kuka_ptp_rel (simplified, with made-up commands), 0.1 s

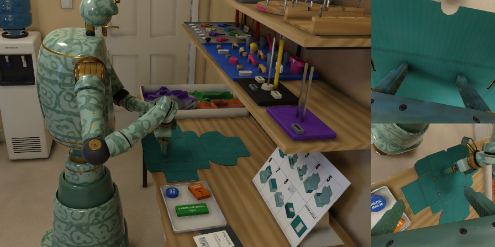R joints 2 58 7 130 126 -106 75, 337 -267 964, 5 57 -82, 8 81 58, 110. L joints 29 7 -61 98 48 -115 95, 385 -5 757, 25 -3 -97, 9 100 0, 90. Torso joints 332. Base. Camera 116 -1636 1689, 20 88 -43, 98 -20 4

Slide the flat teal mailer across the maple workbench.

L: PTP_REL {A1 -1.43, A2 0.16, A3 -0.24, A4 1.60, A5 0.22, A6 -1.65, A7 0.79}
